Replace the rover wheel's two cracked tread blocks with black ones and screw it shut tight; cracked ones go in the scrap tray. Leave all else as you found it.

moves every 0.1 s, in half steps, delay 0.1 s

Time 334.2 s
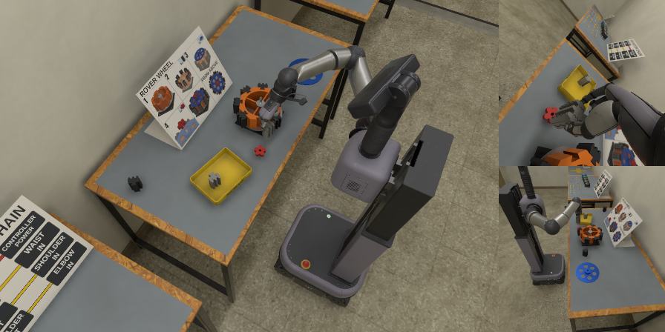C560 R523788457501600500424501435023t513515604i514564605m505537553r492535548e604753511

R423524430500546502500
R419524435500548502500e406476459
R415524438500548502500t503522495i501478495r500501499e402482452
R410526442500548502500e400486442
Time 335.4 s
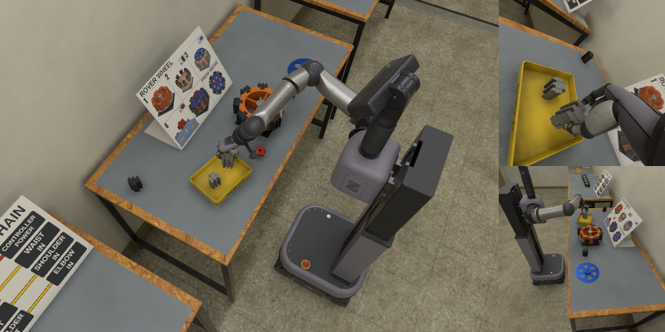C560 R486801432501600500400501499023t515515605i511564605m505537553r492536547e562747486

hold
R500518500
R500538500
R500558498t499522494e492530500
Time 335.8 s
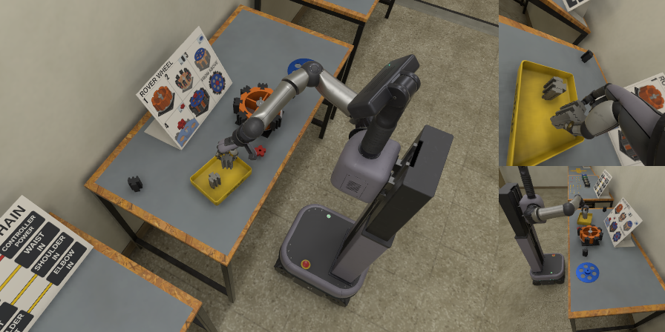C560 R486802432500600500400500500023t515515604i511564605m505537553r492536547e562747486

R500564498e489534498
R500554498e491530498
R501538498e493520498
hold
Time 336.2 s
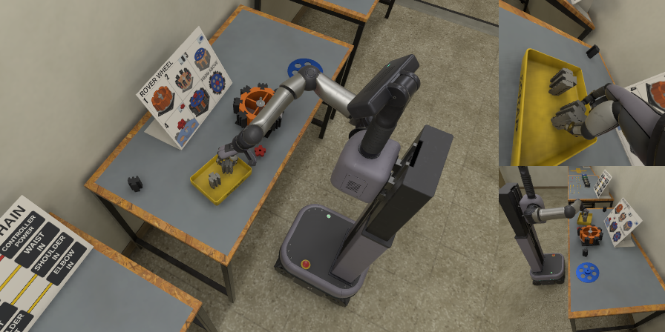C560 R485813432500600500400500500023t513515604i511564605m505537553r492536547e560752486

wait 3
Rt500511498i502488498
Rt501500500i500500501
Rt500499500i500502500
Rt500498500i500502500
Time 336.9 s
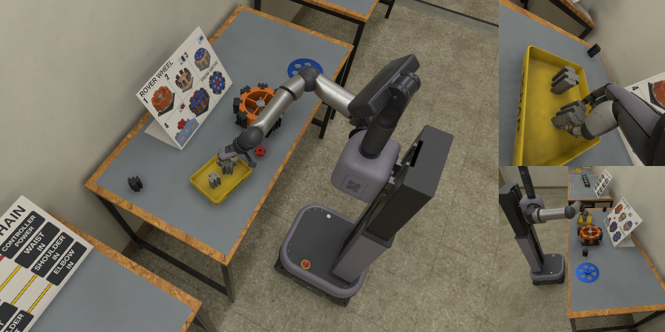C560 R485814432500600500400500500025t513514604i511566606m505537553r492536547e560753486

Rt500497500i500503499
Rt500492500i500507500m500499502r500499502
Rt500488500i501510500m500500505r500499504
Rt500491500i501507500m500499506r500499504
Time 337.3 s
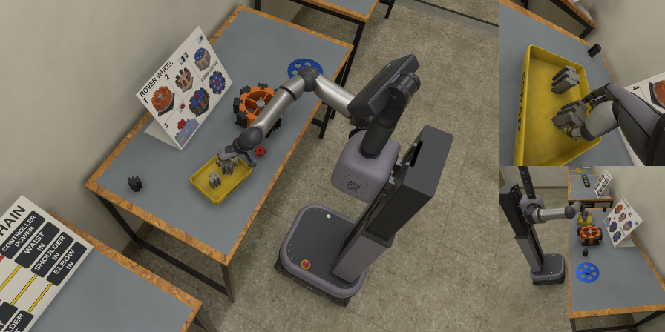C560 R485814432500600500400500500033t512509604i511572605m505537554r492536548e560754486

Rm500500505r500499505
R500494500m500500504r500499504
R500478500m500500503r500499504
R500460500
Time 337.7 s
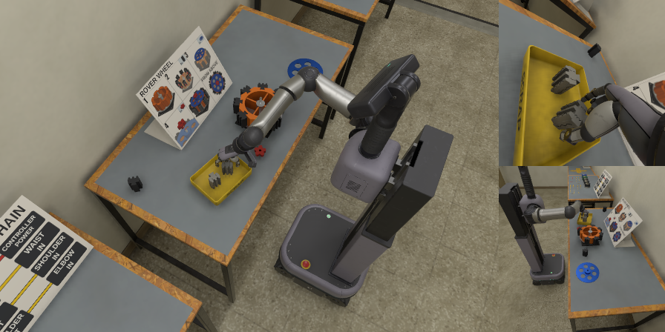C560 R485814432500600500400500500043t513502604i512577605m505537561r492534554e560754486

R501450498
R501452498
R501466498
hold
